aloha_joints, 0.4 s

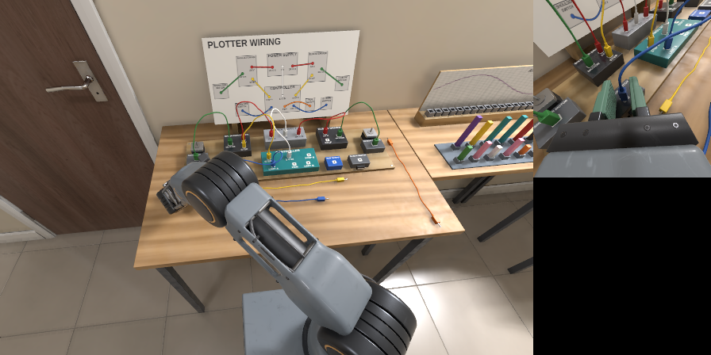R joints -44 62 80 -83 80 -38, 567 233 63, 68 -70 -21, -72 -70 0, 24. Torso joints 471. Base. Head -7 52. Camera 15 158 692, 62 -7 -78, -11 -99 0
[-0.766, 1.088, 1.402, -1.445, 1.400, -0.660, 0.25, 0.471, 0.000, 0.000, 0.000, -0.114, 0.899]

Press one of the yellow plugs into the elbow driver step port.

[-0.794, 1.075, 1.407, -1.416, 1.413, -0.672, 0.25, 0.471, 0.000, 0.000, -0.001, -0.113, 0.899]
